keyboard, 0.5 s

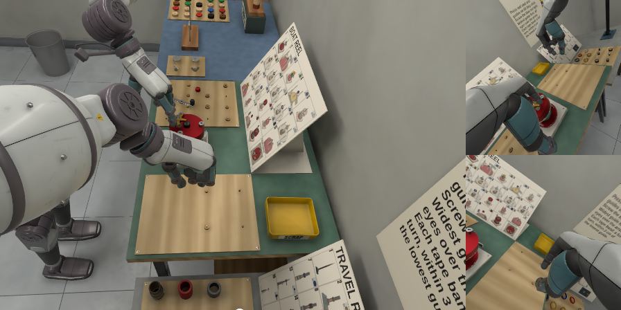R -46 560 365, 0 100 0, 100 0 7, 11, tips 22 36 153, 23 80 155, 9 55 92. L -166 584 599, 0 100 0, -90 0 45, 60, tips 21 -3 153, 22 -113 154, 9 -54 93. Base. Camera 728, 6 78 62, 100 -8 0

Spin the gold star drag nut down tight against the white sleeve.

L> d9 w31 x2 index 0 2 0
